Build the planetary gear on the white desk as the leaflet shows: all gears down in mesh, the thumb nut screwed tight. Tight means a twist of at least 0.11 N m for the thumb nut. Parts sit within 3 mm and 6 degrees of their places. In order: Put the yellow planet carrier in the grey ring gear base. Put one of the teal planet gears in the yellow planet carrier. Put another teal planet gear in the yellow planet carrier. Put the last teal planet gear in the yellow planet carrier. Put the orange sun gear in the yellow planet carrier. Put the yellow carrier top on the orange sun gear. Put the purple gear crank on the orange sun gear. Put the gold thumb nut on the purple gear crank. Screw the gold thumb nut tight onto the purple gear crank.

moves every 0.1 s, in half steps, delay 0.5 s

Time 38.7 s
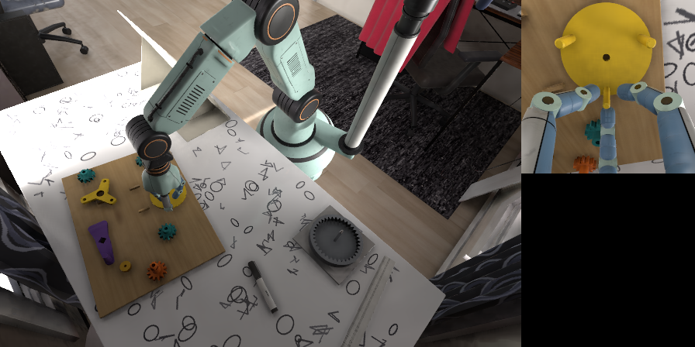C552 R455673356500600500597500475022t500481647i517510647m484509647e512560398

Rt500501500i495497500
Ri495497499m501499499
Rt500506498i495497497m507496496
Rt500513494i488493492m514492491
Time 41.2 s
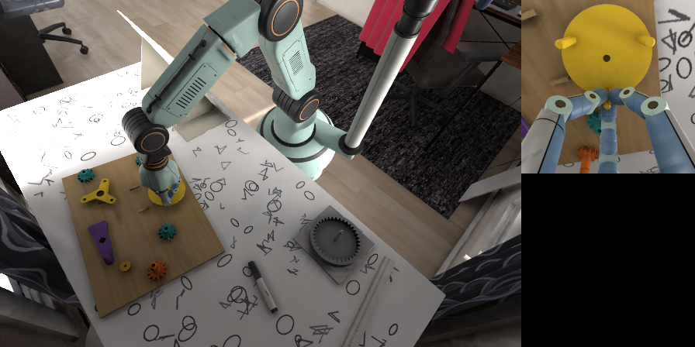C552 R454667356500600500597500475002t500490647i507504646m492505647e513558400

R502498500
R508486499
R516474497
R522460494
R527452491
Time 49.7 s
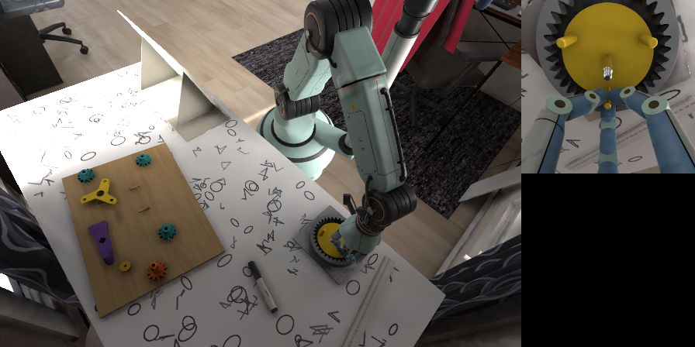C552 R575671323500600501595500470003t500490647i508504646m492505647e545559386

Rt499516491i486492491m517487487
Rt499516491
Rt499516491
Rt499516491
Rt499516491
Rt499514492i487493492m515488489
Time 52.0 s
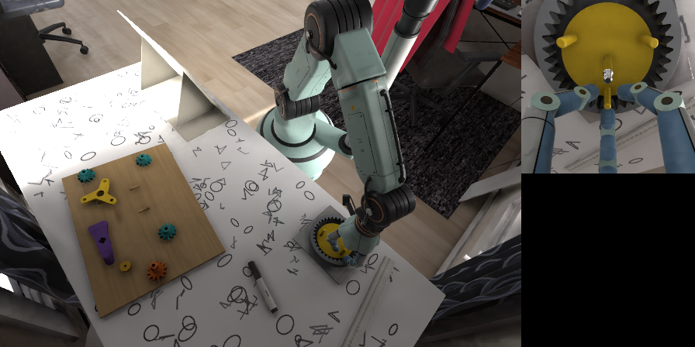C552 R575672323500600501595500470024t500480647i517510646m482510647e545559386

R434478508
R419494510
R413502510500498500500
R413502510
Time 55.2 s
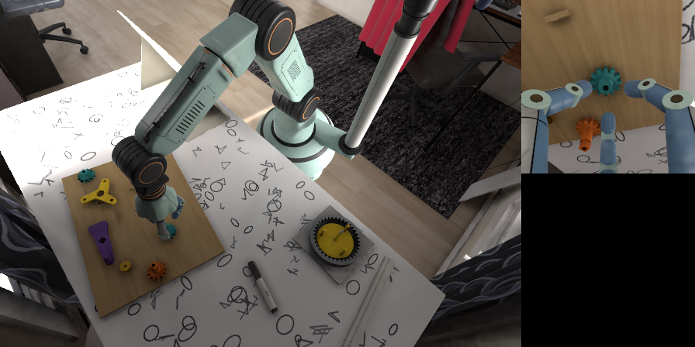C552 R457667335501600500597500476042t500471647i525514646m475515647e510564391

R500516500
R498516500
R498516500
R498516500
R500514500
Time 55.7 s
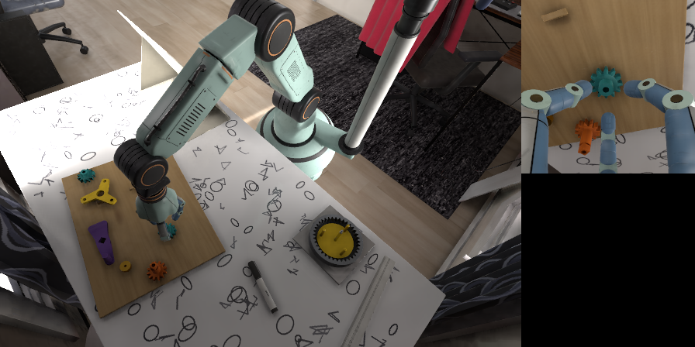C552 R457668335500600500597500476042t500471647i525514646m475515647e510564391

R500512500
R500510500
R500508500
R500504500
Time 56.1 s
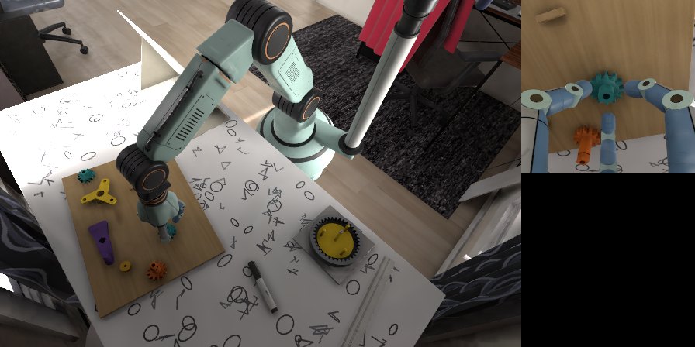C552 R457672335500600500597500476042t500471647i525514646m475515647e509566390

hold
R500500500
hold
Rt500506500i496498500m505497500
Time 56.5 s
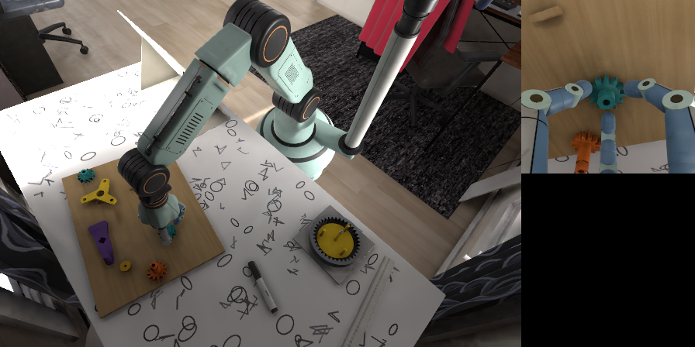C552 R457675335500600500597500476042t500471647i525514646m475515647e508566389

hold
Rt500506500i496498500
Rt500506500i496498500m505497500
Rt500501499i496498500m501499499
Rt500500499i496498500
Rt500506498i495497498m507495497
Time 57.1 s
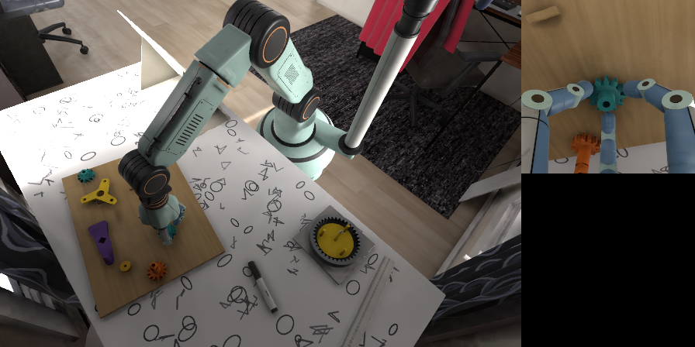C552 R457675335500600500597500476038t500474647i523513646m477514647e508567389

Rt500513496i488493494m515491494
Rt500517493i483490490m520488490
Rt500519492i481488489m522487489
Rt500519491i480488488m523486487
hold
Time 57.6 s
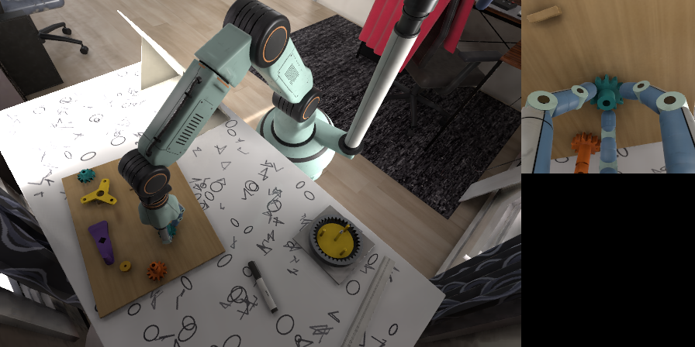C552 R457675335500600500597500476032t500476647i520512647m478513647e508567389

hold
hold
R500500500t500517492i481489489m521487489
R498498498t500511496i488493494m514492494
Rt500503498i497498498m505497498
R500498500t500500499i500499499m502498499
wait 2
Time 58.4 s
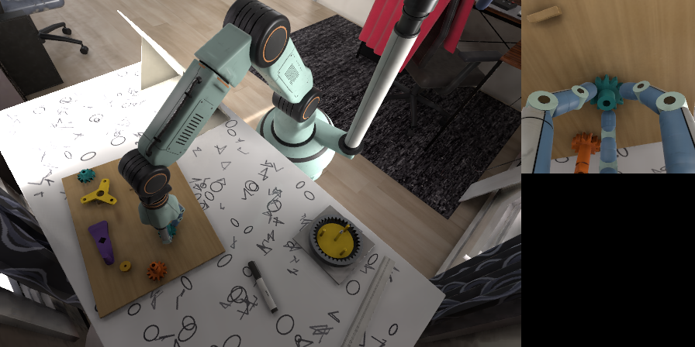C552 R457675335500600500597500476032t500477647i520512647m479513647e508567389

Ri499499500m503498499
Rt500508497i491495496m511493495
Rt500514495i483491492m518489491
Rt500517493i479488489m522487488
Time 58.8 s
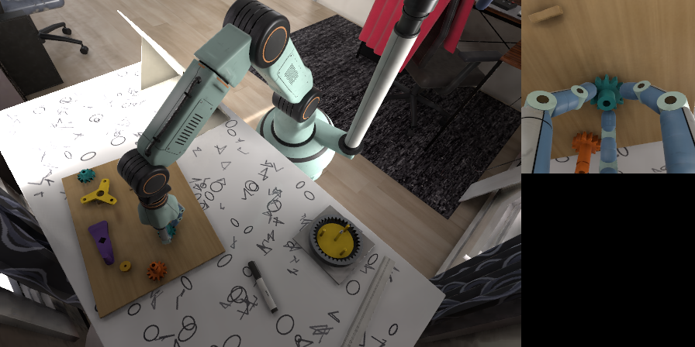C552 R457675335500600500597500476032t500476647i520512647m479513647e508567389

hold
hold
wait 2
R498498500t500516493i480489489m521488489
Rt500511495i486492493m514491493
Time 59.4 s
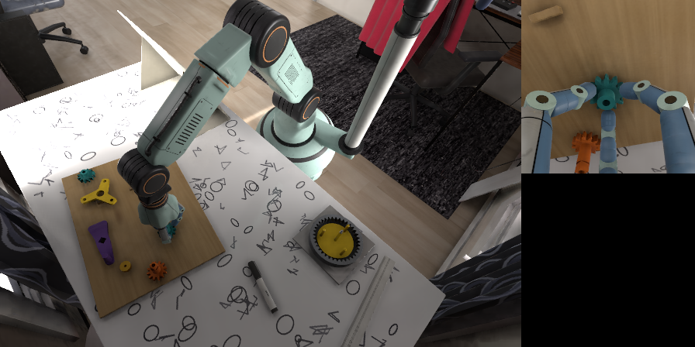C552 R457675335500600500597500476032t500476647i520511647m479512647e508567389

R498498500t500504499i495498498m505497498
Rt500501500i499500500m501499500
Ri500501500
Ri500500499
Rt500503499i496498499m505497498
Rt500509496i488493495m512493494
Rt500515494i481489491m520489490
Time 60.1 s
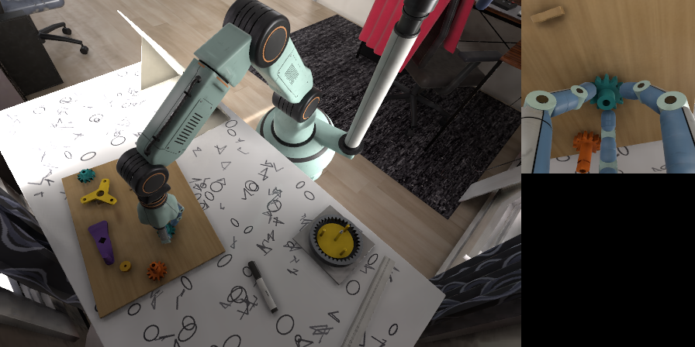C552 R456674335500600500597500476032t500476647i520512647m479512647e508567389

Rt500518492i478487488m522487488
hold
hold
hold
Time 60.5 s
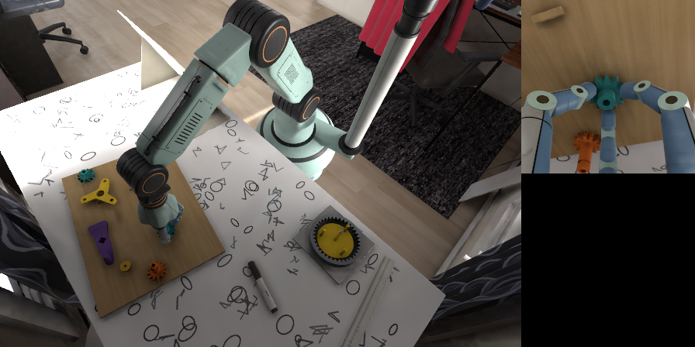C552 R456674335500600500597500476032t500476647i521512647m479512647e508567389

hold
Rt500516493i480489489m520488489
Rt500509496i489493494m512493494
Rt500501499i498499498m502498498
Rt500498500i502501500m498501500
Rt500498500m498501500
Rt500498500m498501500
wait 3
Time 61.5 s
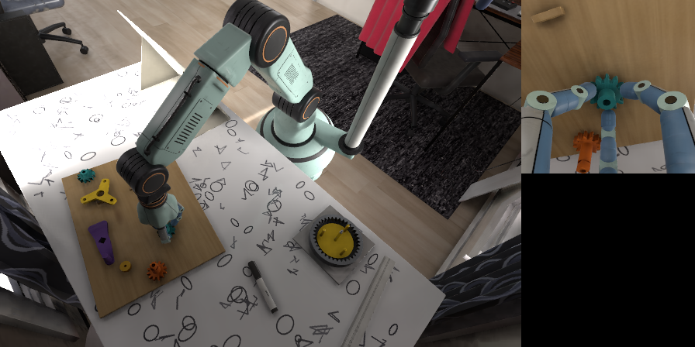C552 R456674335500600500597500476032t500476647i521512647m479512647e508567389

R498500500
hold
R498498500
hold
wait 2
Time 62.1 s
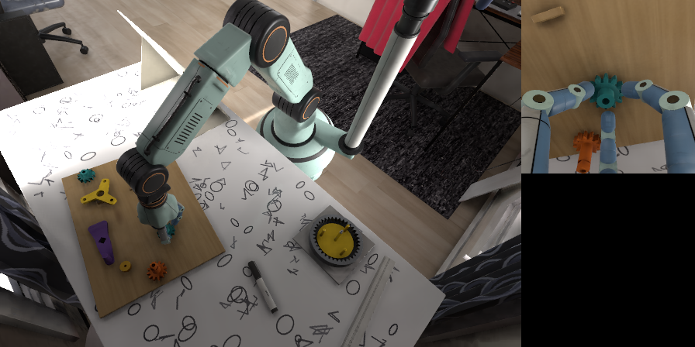C552 R456674335500600500597500476036t500474647i522513647m477513647e508567389

Rt500505500i495497500m504497500
hold
Rt500505500m505498500
Rt500505500i495497500m505498500
Rt500505500i495497500m505498500
Rt500505500i495497500m504497500
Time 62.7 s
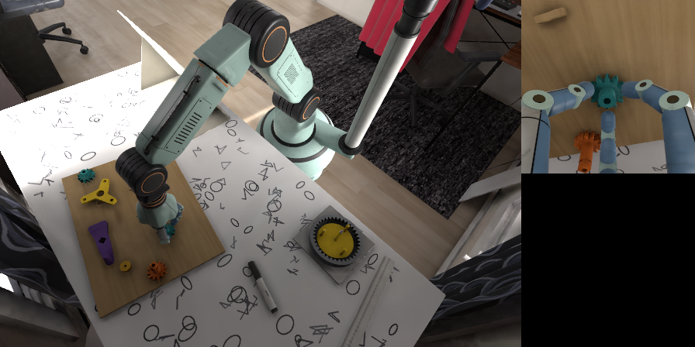C552 R456674335500600500597500476036t500474647i522513647m477513647e508567389

Rt500505500i495497500m505497500
Rt500505500i495497500m505497500
Rt500503498i495497497m504497497
R500502500t500509495i488493492m512493493
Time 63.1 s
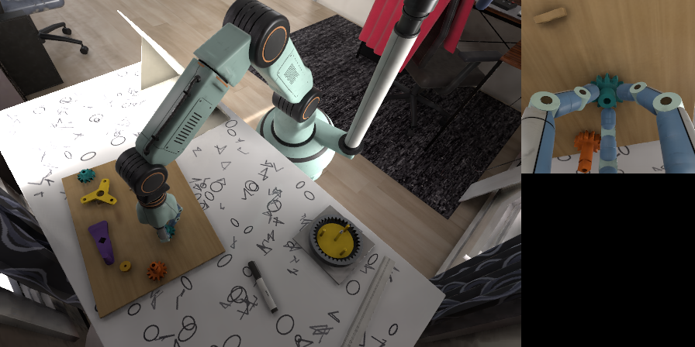C552 R456674335500600500597500476023t500481647i516509647m483510647e508567389

Rt500515491i481489486m519489487
Rt500516492i480489487m520489487
hold
hold
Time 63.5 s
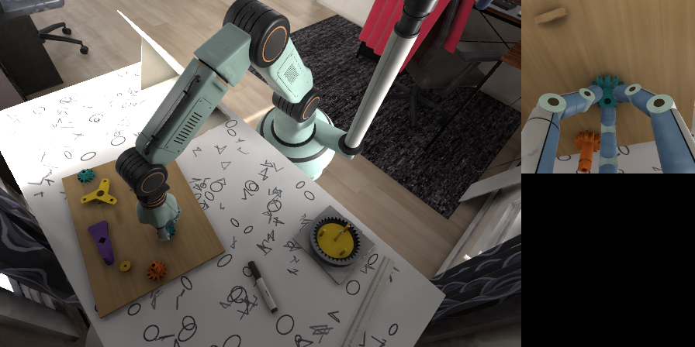C552 R456674335500600500597500476016t500484647i513507648m486508648e508567389

hold
hold
R500494500
R500486500
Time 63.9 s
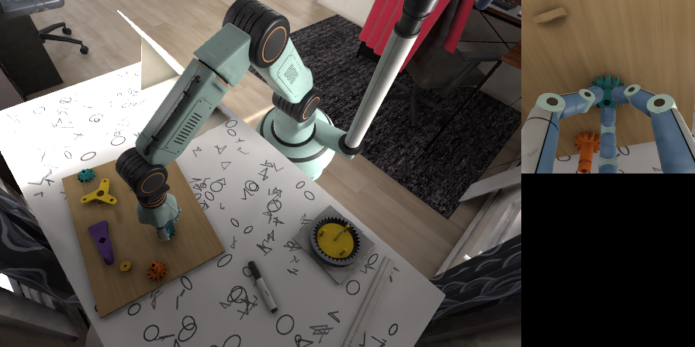C552 R456674335500600500597500476013t500486646i511506646m486508646e508567389

R500476500
R502468500
R502466500
R500466500
R500480500
R500494500
Ri481491488m520488487
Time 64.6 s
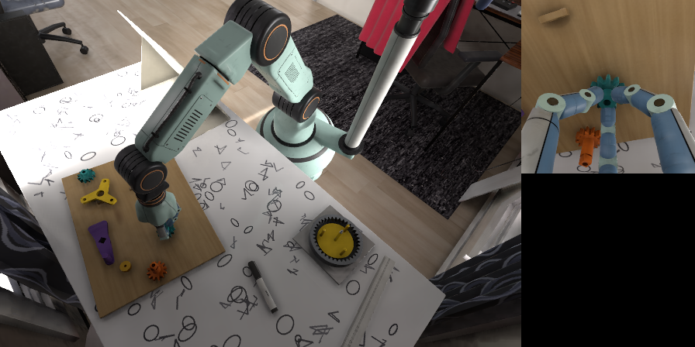C552 R456671335500600500597500476013t500486646i511506646m486508646e509566390

hold
R502498500
R510490497
R520478494
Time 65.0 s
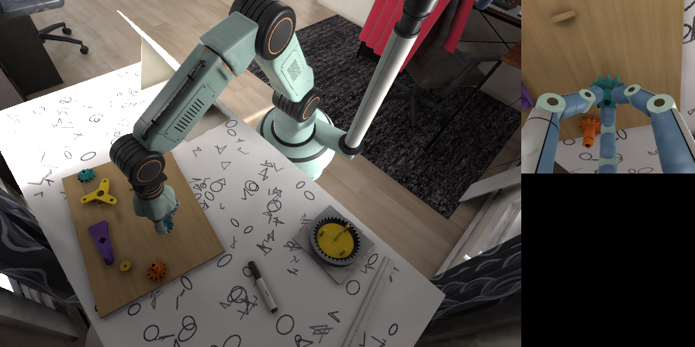C552 R456665335500600500597500476013t500486646i511506646m486508646e510564391

R535466493
R551462491
R565470490
R573484489
